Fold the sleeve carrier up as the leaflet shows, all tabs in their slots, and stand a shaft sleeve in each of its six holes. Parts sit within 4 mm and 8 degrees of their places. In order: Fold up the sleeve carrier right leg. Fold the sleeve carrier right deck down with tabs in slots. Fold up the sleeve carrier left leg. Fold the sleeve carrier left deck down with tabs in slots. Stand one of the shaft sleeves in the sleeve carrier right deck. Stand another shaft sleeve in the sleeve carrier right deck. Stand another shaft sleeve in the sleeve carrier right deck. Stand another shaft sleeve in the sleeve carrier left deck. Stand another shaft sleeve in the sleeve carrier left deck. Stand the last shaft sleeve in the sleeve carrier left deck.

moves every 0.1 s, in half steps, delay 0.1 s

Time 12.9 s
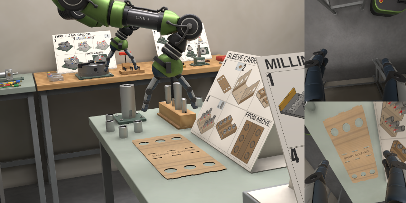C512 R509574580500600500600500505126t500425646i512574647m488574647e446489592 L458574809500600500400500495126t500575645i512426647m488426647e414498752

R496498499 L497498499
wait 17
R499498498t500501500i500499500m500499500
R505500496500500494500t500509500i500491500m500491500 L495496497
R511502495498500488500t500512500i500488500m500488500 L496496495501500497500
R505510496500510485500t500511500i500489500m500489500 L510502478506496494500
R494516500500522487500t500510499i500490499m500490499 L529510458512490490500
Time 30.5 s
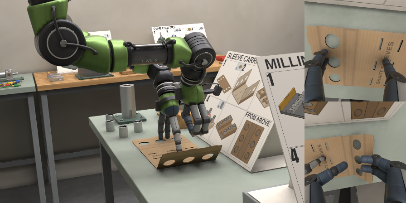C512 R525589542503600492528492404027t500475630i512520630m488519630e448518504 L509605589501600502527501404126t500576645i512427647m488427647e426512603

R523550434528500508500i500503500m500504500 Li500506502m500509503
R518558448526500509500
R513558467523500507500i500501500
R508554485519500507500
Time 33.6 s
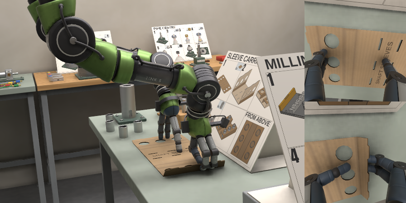C512 R528608535507597479528478407026t500483623i512526632m488526632e454517506 L509605588501600501527501404126t500575645i512426647m488426647e427512603

R498502513484500497500t500495505i500495498m500495498
R497500516487502498500t500494505m500496498
R496498520t500493505i500496499 Li500505502
R494496521t500492505i500497499m500497499
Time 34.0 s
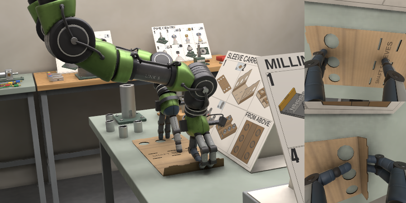C512 R527608535508596472527471408025t500483624i512526631m488526631e453517507 L509604588501600501527501404126t500574646i512426647m488426647e426512603

R494496523503500503500
R494498523514498504500m500497499
R494502523526500509500 Lt500496501
R496504520533500511500t500497501m500495498
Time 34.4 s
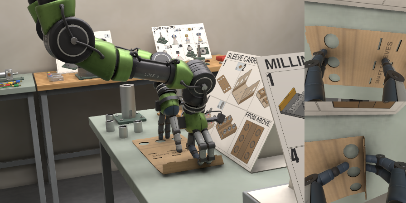C512 R526606539508597475527474407032t500478628i512528632m488528632e453517507 L509605588501600501527501404126t500575646i512426647m488426647e426512603

R495506518538500513500t500501500i500493498m500493498
R497506516540500513500t500505498i500489496m500489496
R498506513535500510500t500510495i500484494m500484494 Lt500497502m500509503
R497506511525500507500t500505497i500486495m500486495
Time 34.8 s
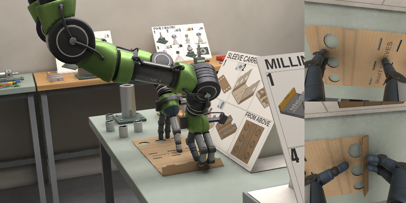C512 R526607540501600495528494404034t500479628i512531632m488531632e454517506 L509605588501600501527501404126t500574645i512426647m488425647e426512603

R499508509t500499500i500491498m500492498
R501504504t500492504i500502502m500503502
R502500499500500500500i500505503m500506504
R503494497496500499500i500505503m500506504 Li500505501m500508502
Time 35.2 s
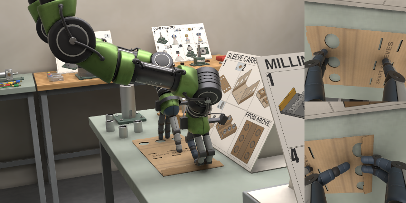C512 R525606542500600502528502404026t500477628i512521629m488521629e454516505 L509605589500600501527501404126t500576645i512427647m488427647e426512603

R505494490i500505503m500506503
R507494483i500505503m500506503 Li500504501
R509498476 Lm500507502
R510502472503500501500t500497501i500508503m500509503 Lm500507503
